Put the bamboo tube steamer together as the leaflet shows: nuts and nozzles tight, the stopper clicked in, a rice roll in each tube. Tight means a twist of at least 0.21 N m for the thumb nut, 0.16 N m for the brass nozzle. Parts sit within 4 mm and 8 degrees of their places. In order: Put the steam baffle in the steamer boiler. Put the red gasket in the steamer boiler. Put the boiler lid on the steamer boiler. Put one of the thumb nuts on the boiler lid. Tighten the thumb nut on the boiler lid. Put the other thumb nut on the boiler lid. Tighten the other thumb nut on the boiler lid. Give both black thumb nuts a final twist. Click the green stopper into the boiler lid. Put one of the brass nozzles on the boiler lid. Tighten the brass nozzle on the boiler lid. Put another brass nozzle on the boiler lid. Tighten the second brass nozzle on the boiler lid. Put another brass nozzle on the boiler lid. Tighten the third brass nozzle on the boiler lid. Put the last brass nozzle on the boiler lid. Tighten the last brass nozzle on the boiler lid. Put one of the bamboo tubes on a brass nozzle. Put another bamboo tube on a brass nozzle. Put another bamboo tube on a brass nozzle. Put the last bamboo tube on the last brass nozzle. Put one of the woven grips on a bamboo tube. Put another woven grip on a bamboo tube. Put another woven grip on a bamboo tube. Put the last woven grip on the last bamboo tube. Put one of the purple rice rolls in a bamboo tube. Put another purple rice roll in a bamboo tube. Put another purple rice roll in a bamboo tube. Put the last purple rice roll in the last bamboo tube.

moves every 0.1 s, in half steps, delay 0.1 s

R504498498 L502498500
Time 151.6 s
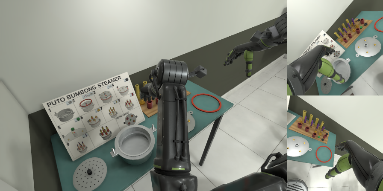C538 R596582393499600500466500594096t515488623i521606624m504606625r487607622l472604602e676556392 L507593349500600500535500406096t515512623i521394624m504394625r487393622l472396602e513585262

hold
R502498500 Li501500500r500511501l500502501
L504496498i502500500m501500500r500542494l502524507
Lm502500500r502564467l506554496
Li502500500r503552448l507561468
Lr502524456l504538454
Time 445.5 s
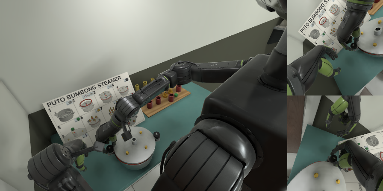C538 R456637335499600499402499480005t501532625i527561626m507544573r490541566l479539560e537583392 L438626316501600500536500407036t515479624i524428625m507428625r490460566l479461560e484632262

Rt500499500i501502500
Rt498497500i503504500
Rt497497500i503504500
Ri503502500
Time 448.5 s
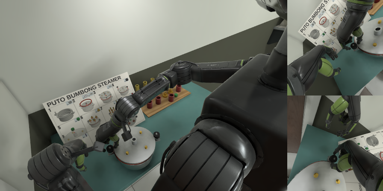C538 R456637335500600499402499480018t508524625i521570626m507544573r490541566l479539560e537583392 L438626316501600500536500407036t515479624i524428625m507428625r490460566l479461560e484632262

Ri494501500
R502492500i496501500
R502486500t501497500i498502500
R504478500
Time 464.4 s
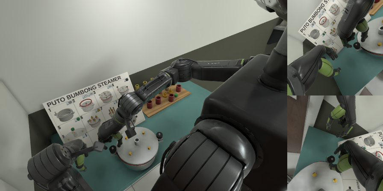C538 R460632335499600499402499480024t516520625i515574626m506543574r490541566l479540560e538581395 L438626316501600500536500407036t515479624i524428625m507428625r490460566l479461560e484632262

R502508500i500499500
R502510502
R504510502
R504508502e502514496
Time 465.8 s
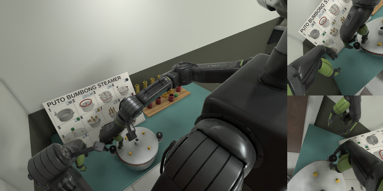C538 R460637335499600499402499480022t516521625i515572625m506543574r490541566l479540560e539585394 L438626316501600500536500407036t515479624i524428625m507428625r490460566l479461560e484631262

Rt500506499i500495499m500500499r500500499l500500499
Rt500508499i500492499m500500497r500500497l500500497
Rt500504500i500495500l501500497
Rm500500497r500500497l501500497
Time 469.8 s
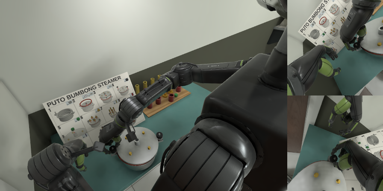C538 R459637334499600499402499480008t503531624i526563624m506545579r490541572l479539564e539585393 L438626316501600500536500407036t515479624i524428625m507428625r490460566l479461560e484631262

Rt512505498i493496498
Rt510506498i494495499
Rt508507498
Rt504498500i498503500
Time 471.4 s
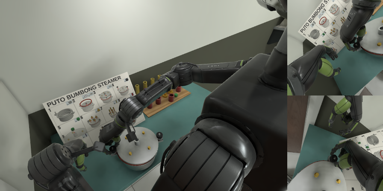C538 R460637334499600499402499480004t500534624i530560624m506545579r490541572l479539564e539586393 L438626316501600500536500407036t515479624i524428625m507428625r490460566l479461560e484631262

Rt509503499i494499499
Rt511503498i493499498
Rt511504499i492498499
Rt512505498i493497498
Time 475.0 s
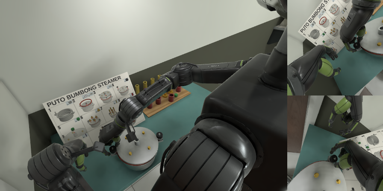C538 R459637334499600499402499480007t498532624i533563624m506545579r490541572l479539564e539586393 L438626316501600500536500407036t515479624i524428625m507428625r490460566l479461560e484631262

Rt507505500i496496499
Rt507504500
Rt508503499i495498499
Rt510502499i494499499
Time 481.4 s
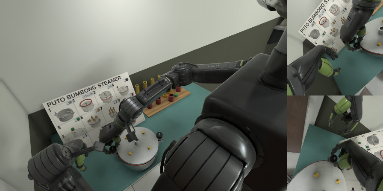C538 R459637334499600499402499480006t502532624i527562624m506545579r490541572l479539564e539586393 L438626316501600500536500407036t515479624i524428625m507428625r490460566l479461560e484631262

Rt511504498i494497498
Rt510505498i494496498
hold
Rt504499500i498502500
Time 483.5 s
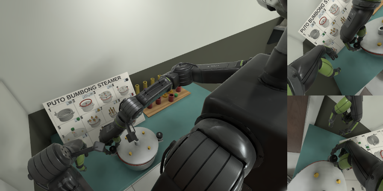C538 R460637334499600499402499480006t501533624i528561625m506545579r490541572l479539564e539586393 L438626316501600500536500407036t515479624i524428625m507428625r490460566l479461560e484631262

Ri497497499
Rt501500500i499501500
Rt499498500i501503500
Rt498497500i503504500
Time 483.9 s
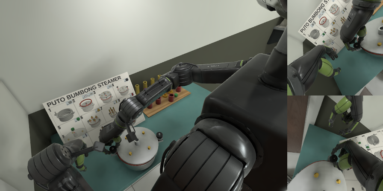C538 R460637334499600499402499480008t503531624i527563624m506545579r490541572l479539564e539586393 L438626316501600500536500407036t515479624i524428625m507428625r490460566l479461560e484631262

Rt498498500i503503500
Rt497500500i504501500
Rt497502500i504498500
Rt496503500i503497500
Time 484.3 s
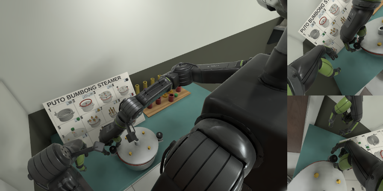C538 R460637334499600499402499480012t500529624i530567624m506545579r490541572l479539564e539586393 L438626316501600500536500407036t515479624i524428625m507428625r490460566l479461560e484631262

Rt498504500i501496500
Rt502505500i498495500
Rt506507500i496493499
Rt507507499i495493498
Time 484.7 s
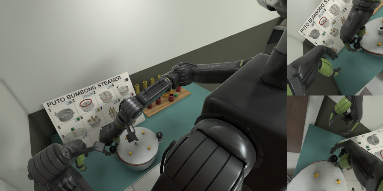C538 R460637334499600499402499480006t497533624i533563624m506545579r490541572l479539564e539586393 L438626316501600500536500407036t515479624i524428625m507428625r490460566l479461560e484631262

Rt507505500i496496499
hold
hold
hold
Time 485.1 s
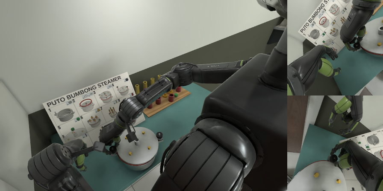C538 R460637335499600499402499480004t499534624i529560624m506545579r490541572l479539564e539586393 L438626316501600500536500407036t515479624i524428625m507428625r490460566l479461560e484631262

hold
Rt506505500i498496499
hold
hold
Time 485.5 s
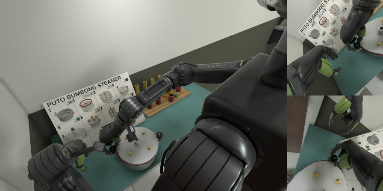C538 R460637335499600499402499480005t500533624i529561624m506545579r490541572l479539564e539586393 L438626316501600500536500407036t515479624i524428625m507428625r490460566l479461560e484631262

hold
Rt504505499i498497499
Rt500500499i501501499
Rt498497500i504504500
Rt499496500i502505500
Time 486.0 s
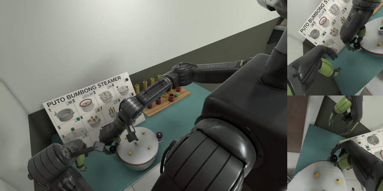C538 R460637334499600499402499480005t499533624i529561624m506545579r490541572l479539564e539586393 L438626316501600500536500407036t515479624i524428625m507428625r490460566l479461560e484631262

Rt504494500i497507500
Rt511493500i490507500
Rt515494500i486506500
Rt499500500i501500500
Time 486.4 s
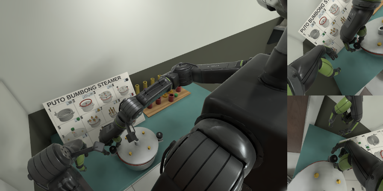C538 R459637334499600499402499480015t503527624i527569624m506545579r490541572l479539564e539586393 L438626316501600500536500407036t515479624i524428625m507428625r490460566l479461560e484631262

Rt498500501i501499501m500499498r500500498l500500498
Rt504498501i497500501m500499496r500499495l500500496
Rt509497501i490501501m500499495r500499495
Rt508509500m500499497
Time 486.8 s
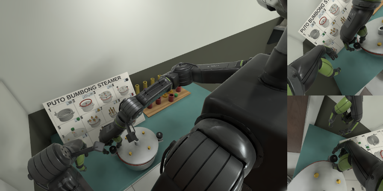C538 R460637334499600499402499480018t507525625i523570625m506544577r490541570l479539562e539586393 L438626316501600500536500407036t515479624i524428625m507428625r490460566l479461560e484631262

Rt503508500i496497500
Ri499495500
Rt501501499i500494500
Rt501505498i501497499
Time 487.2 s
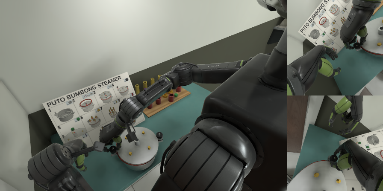C538 R460637334499600499402499480014t515528625i515570626m506543574r490540566l479539560e539586393 L438626316501600500536500407036t515479624i524428625m507428625r490460566l479461560e484631262

Rt501510497i501494498m500500498r500500497l500500498
Rm500500497
Rt500509498m500500497r500500497l501500497
Rm500500497r500500497
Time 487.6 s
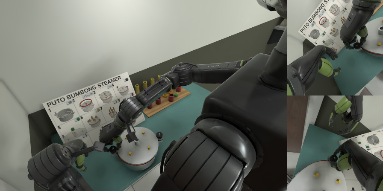C538 R460637334500600499402499480013t515529624i515569625m507544572r490540564l479539558e539586393 L438626316501600500536500407036t515479624i524428625m507428625r490460566l479461560e484631262

Rm500500497r500500497l501500498
Rm500500497r500500497l500500498
hold
Rm500500498r500501498l500501498
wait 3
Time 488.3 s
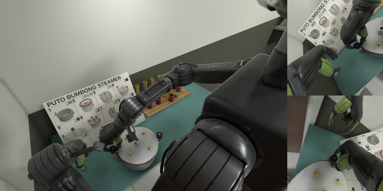C538 R460637334499600499402499480013t515529625i515569625m507544567r491541559l479540554e539586393 L438626316501600500536500407036t515479624i524428625m507428625r490460566l479461560e484631262

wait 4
Rt500504499i500496499m500500501r500500501l500500501
Rt500496500i500504500m500500502r500500502l500500502
Rt499495500i501505500m500500503r500500503
Rt494497500i507503500m500500503l500499502
Rt487502500i512498500m500500503r500500502l501499502
Rt484507500i516493500r500500502
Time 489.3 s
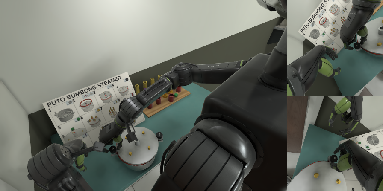C538 R459637334499600499402499480019t511524625i519573625m507543570r491541562l479540556e539586393 L438626316501600500536500407036t515479624i524428625m507428625r490460566l479461560e484631262

Rt488509500i512492500m500500502l500500502
Rt495509500i504492500r500500502
Rt503509500i498492499
Rt506509500i495492499m500500501
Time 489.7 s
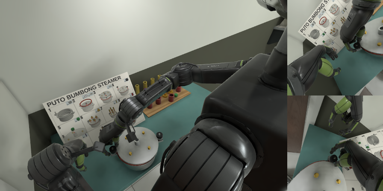C538 R460637334499600499402499480005t497533625i532564625m507543572r491541564l479539558e539586393 L438626316501600500536500407036t515479624i524428625m507428625r490460566l479461560e484631262

Rt507506500i496495499
Rt507505500i496497499m500500501
Rt508504500i496498499r500500501l501500501
Rt509503499i494499498
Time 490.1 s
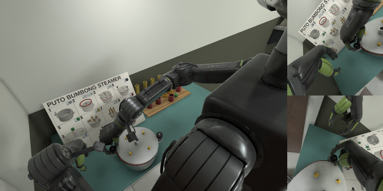C538 R460637335499600499402499480004t500534625i529561625m507544573r491541565l479539559e539586393 L438626316501600500536500407036t515479624i524428625m507428625r490460566l479461560e484631262

Rt510503499i493499499
Rt512504499i493499499m500500501
Rt512505498i493497499
Rt511506498i493496499
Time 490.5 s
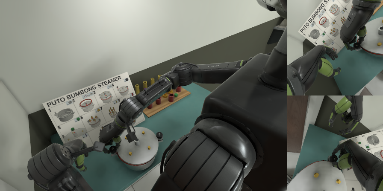C538 R459637334499600499402499480010t507530625i521566625m507544574r491541566l479539559e539586393 L438626316501600500536500407036t515479624i524428625m507428625r490460566l479461560e484631262

Rt510507498
Rt506506499i498495499
Rt504502499i499499499
Rt503497500i499505500
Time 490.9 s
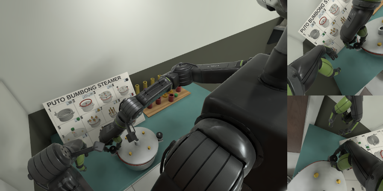C538 R459637334499600499402499480012t514528625i515568625m507544574r491541566l479539559e539586393 L438626316501600500536500407036t515479624i524428625m507428625r490460566l479461560e484631262

Rt503496500i499506500
hold
Rt500498500
Rt499499500
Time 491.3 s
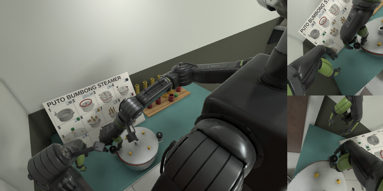C538 R460637334499600499402499480019t516524625i514574625m507544574r491541566l479539559e539586393 L438626316501600500536500407036t515479624i524428625m507428625r490460566l479461560e484631262

Ri501500500
Rt500499500i500499500
Rt499498500
Ri500498500r499500500
Lt500501500i500499500m500499500
R502492500
R502486500 L504498502e493496486
R504478498 Le491494478
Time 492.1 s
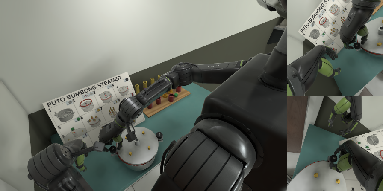C538 R459637334499600499402499480020t515522625i515572625m507544574r490541566l479539559e539586393 L438626316501600500536500407037t515479624i524427625m507427625r490460566l479461560e484631262

R504474498t500499500i500501500 L506496502t500501500m500499500e493492480
R504470500 L508496504e495492482
R506470500t500498500 L506498506e497492482
R510470502i500501500 L506498506e495492482
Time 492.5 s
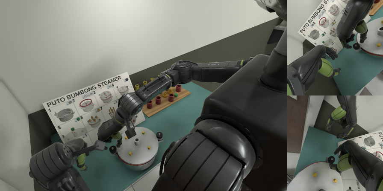C538 R460631334499600499402499480022t515522625i515573625m507544574r490541566l479539559e539583394 L439626316501600500536500407039t515480624i524427625m507426625r490460566l479461560e483630257

R518470505 L506496504e495490482
R537476512500504498500 L508496504e495492482
R553480518500506498500 L508496504e495492484
R563488521502508500500 L506498504e497490484
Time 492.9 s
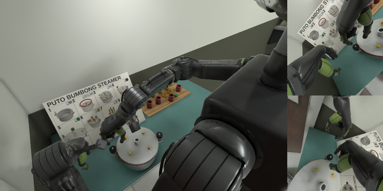C538 R465626336500600499402500482023t515520625i515573625m507544574r490541566l479539559e540581397 L440626317500600500536500407039t515480624i524427625m507426625r490460566l479461560e482628254

R565494523502508500500 L506498504e497490482
R567498523500508498500 L508498504e495490482
R569498521500506498500 L508498504t500501500i500499500m500499500
R571496521500506500500 L515498511500496500500e498496496
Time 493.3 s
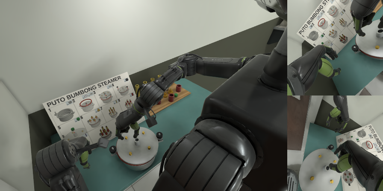C538 R479625341500600499401500488023t515520625i515573625m507544574r490541566l479539559e547581406 L441626318501600500536500407039t515480624i524427625m507426625r490460566l479461560e481626250

R573498523500508500500 L523498523500494500500
R571498525500508498500 L533498530500492502500
R569498523500506498500t500499500i500501500 L542498536500490502500i500499500
R565500521500506498500 L544500538500488500500
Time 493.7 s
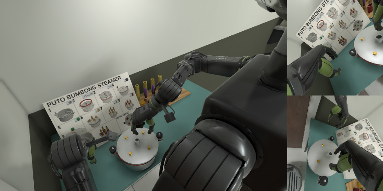C538 R494625346500600499400500493023t515520625i515573625m507544574r490541566l479539559e557582413 L446626323500600500540500408040t514481624i524426625m507425625r490460566l479461560e481626251

R561504519500508498500 L542502538500490500500
R547506514 L536504532500492500500
R532508508502502500500 L529504525
R522512505 L525508517
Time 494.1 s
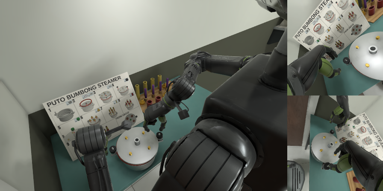C538 R505626349500600499400500497024t515520625i515574625m507544574r490541566l479539559e565584418 L454627331500600500546500411041t515481624i524425625m507425625r490460566l479461560e481629256

R518516503500502500500 L523510513
R516516503 L519510511
R516514503 L516510509
R512510503 L512508507
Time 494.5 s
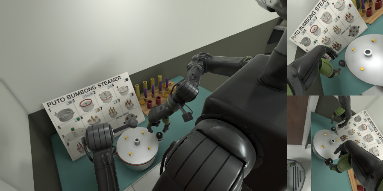C538 R508629350500600499400500498024t515520625i515574625m507544574r490541566l479539559e568586419 L458629334500600500546500411041t515481624i524425625m507425625r490460566l479461560e483630258

R508508504 L510506506
R506504502
R504500500500502500500
L502498500
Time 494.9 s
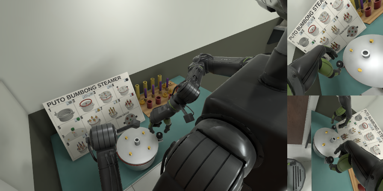C538 R509631351500600499400500499024t515520625i515574625m507544574r490541566l479539559e570588420 L459631335500600500546500411041t515481624i524425625m507425625r490460566l479461560e484631258

hold
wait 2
R504500500 L502500500
R502504500i500499500 L502502500i500499500
R502508498 L502506500i500500501
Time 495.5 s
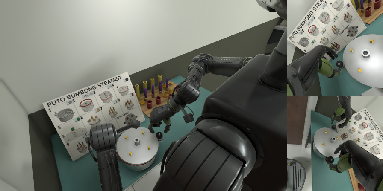C538 R509631351500600499400500499024t515520625i515574625m507544574r490541566l479539559e570588419 L459631335500600500546500411041t515481624i524425625m507425625r490460566l479461560e484631258

R502508498 L504508500
R504508500 L504510500
R504510500 L504510500
R504510500t500501500 L502510500
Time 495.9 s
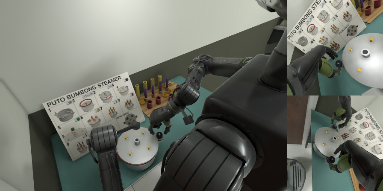C538 R509633351500600499400500499024t515520625i515574625m507544574r490541566l479539559e570589419 L459633335500600500546500411041t515481624i524425626m507425625r490460566l479461560e486631257

R502510500 L502508500
R502508500 L502508500e514506499
R502508500 L502508500i500501499
R502506502 L502506500
